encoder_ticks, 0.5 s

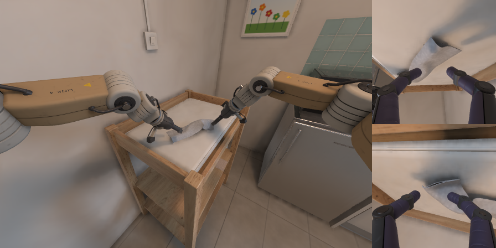R joints 109 33 -103 69 -56 -1 0, 646 -280 961, 59 16 -79, -54 80 -24, 46, tips 0 -32 146, 0 31 147. L joints 112 0 -103 71 -51 -3 39, 575 -37 980, 54 -37 -75, 59 81 3, 42, tips 0 29 146, 0 -29 147. Torso joints 416. Head -10 33. Camera 119 -17 1305, 82 -15 -55, -17 -98 0
3285,2426,879,2832,1414,2042,2046,46,0,-32,146,0,31,147,3327,2049,873,2854,1464,2010,2487,42,0,29,146,0,-29,147,416,1934,2425

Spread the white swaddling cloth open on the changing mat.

3239,2434,870,2838,1462,2017,2018,46,0,-32,146,0,31,147,3300,2035,810,2653,1553,2284,2195,42,0,30,146,0,-29,146,416,1934,2425
